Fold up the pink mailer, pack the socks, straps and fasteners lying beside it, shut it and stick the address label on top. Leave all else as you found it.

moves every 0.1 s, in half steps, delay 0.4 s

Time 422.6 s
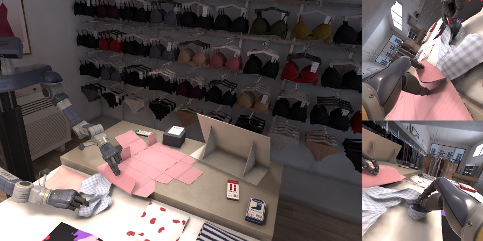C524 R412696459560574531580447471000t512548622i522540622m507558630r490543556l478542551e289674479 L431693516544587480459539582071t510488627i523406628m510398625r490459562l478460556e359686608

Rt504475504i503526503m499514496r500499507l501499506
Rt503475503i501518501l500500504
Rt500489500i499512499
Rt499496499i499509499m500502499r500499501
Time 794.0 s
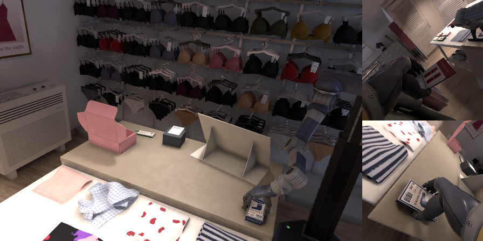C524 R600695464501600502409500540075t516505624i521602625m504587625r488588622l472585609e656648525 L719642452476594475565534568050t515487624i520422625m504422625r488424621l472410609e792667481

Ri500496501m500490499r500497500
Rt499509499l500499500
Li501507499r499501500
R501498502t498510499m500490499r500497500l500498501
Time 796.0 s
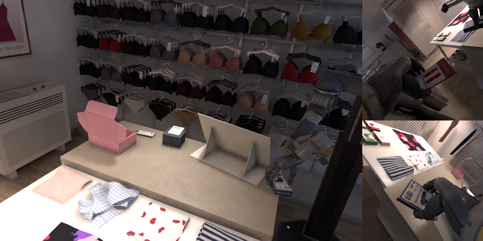C524 R621659471489599494401489493068t516510624i521596627m503589625r487590621l472590609e657656538 L719642452476594475565534568050t515487624i521422625m504422625r487424622l472410609e792667481

R582468540495444511500
R581468543494444513500e535522548
R579468543496444513500e533516541
R578470538497446511500
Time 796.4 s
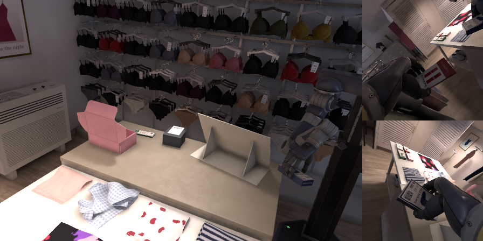C524 R639651476484597485415478453068t516510624i521596627m503589625r487590621l472590609e663663548 L719642452476594475565534568050t515487624i521422625m504422625r487424622l472410609e792667481

R566474530497454510500
R549480525498466508500
R525490514499482502500
R509498505
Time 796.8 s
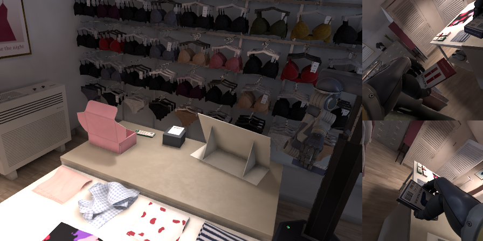C524 R656644485483595474444469423068t515510624i521596627m503589625r488590621l472590609e671668559 L719642452476594475565534568050t515487624i521422625m504422625r487424622l472410609e792667480

Rt500511499m501491499
hold
hold
hold
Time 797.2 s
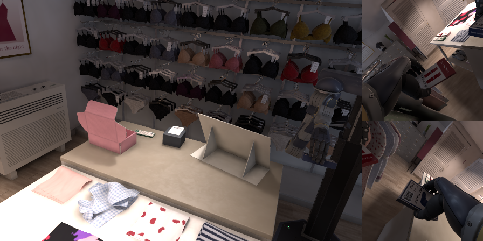C524 R664640489485594469462466414068t515510624i521596627m503589625r488590621l472590609e675670562 L719642452476594475565534568050t515487624i521422625m504422625r487424622l472410609e792667481

B497500501
B488498503
B474496507
R505496510498500501500 B462494510
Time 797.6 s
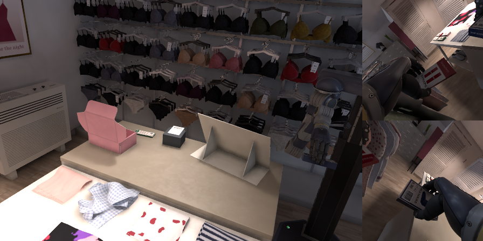C524 R664640489485594469462466414068t515510624i521596627m504589625r488590621l472590609e675669562 L719642452476594475565534568050t515487624i521422625m504422625r487424622l472410609e792667481

R506494514 B452492513
B444490515
B440490516
B440490516
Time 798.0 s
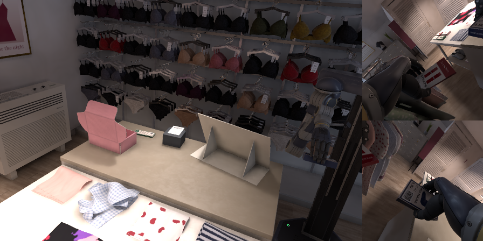C524 R668641493486594470463467413068t515510624i521596627m504589625r488590621l472590609e677669566 L723642457477594476564534569050t515487624i521422625m504422625r487424622l472410609e795667486

B442490516
B448491514
B456493512
Lt502486498i499508499 B467495509
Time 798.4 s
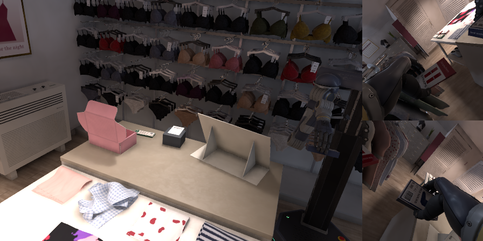C524 R681640515487594468467465412068t515510624i521596627m504589625r488590621l472590609e687670585 L738641481478594474561535571050t515487624i521422625m504422625r487424622l472410609e807667510

B479497506
B492498502
B497493500
B495484501
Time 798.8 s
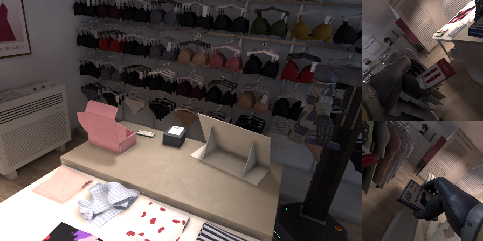C524 R691640532488594467471465411068t515510624i521596627m504589625r488590621l472590609e695670604 L750641501479594473558535574050t515487624i521422625m504422625r487424622l472410609e818667534

Lt499486498r501501500 B491473502
B487463502
B483454502
B480448503
